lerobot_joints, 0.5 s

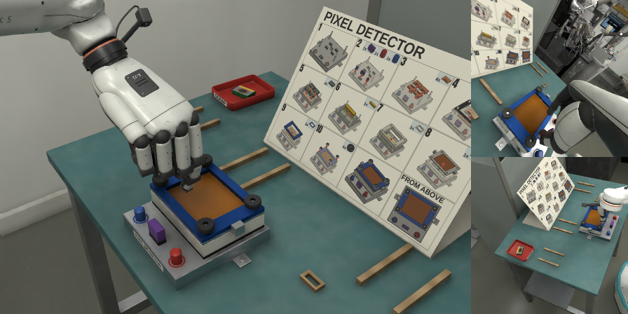R joints -15 -7 112 -69 103 78, 479 -33 123, 1 -2 -100, 2 -100 2, 23, tips 22 36 176, 22 98 178, 9 62 105, -14 57 94, -30 55 85. Torso joints 355. Base. Camera 68 -517 611, 61 52 -59, 64 -77 -2
{"j1.pos": -14.9, "j2.pos": -6.8, "j3.pos": 111.9, "j4.pos": -69.3, "j5.pos": 103.3, "j6.pos": 78.0, "grip.pos": 17, "thumb_x.pos": 21.9, "thumb_y.pos": 35.6, "thumb_z.pos": 176.1, "index_x.pos": 21.6, "index_y.pos": 97.9, "index_z.pos": 177.9, "middle_x.pos": 9.2, "middle_y.pos": 62.0, "middle_z.pos": 104.9, "ring_x.pos": -13.9, "ring_y.pos": 57.2, "ring_z.pos": 93.7, "little_x.pos": -29.8, "little_y.pos": 55.1, "little_z.pos": 84.7, "t1.pos": 354.9, "forward.pos": 0.0, "left.pos": 0.0, "turn_left.pos": 0.0}

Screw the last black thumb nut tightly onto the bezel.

{"j1.pos": -17.5, "j2.pos": 2.5, "j3.pos": 102.1, "j4.pos": -71.2, "j5.pos": 118.5, "j6.pos": 84.6, "grip.pos": 17, "thumb_x.pos": 21.7, "thumb_y.pos": 35.4, "thumb_z.pos": 176.1, "index_x.pos": 21.6, "index_y.pos": 98.1, "index_z.pos": 177.6, "middle_x.pos": 9.1, "middle_y.pos": 62.2, "middle_z.pos": 105.2, "ring_x.pos": -13.9, "ring_y.pos": 57.3, "ring_z.pos": 93.7, "little_x.pos": -29.6, "little_y.pos": 55.0, "little_z.pos": 84.7, "t1.pos": 354.8, "forward.pos": 0.1, "left.pos": 0.1, "turn_left.pos": 0.0}
